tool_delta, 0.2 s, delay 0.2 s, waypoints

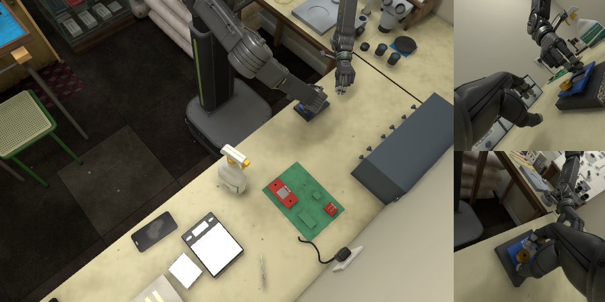R 314 1032 686, 0 100 0, 45 -1 89, 36, tips 13 15 104, 20 63 106, 5 64 105, -8 34 55, -18 32 50. L 440 1025 751, -5 71 -70, 5 71 71, 38, tips 13 -14 105, 20 -65 105, 5 -64 105, -8 -34 55, -18 -33 50. Base. Camera 1903, 0 90 43, 100 0 0

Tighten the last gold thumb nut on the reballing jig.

R502499502500500429501t500500500m500501500r500500500l500500499 L501500500500500500501t501500500i499500500r500500500l500500499 B500500500
